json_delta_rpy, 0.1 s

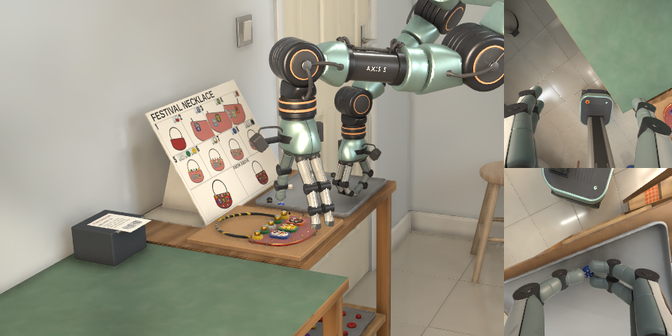R 180 -428 21, 0 0 -100, 95 32 0, 6, tips 0 -13 130, 12 10 131, -12 9 131. L 614 134 243, 0 0 -100, 0 -100 0, 126, tips 0 75 145, 12 -74 147, -12 -74 147. Base. Camera 1195 1283 699, -38 -88 -29, -91 41 -4

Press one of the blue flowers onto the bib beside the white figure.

{"right": {"position": {"x": 0.3, "y": -0.3, "z": 0.1}, "grip": 0.00}}
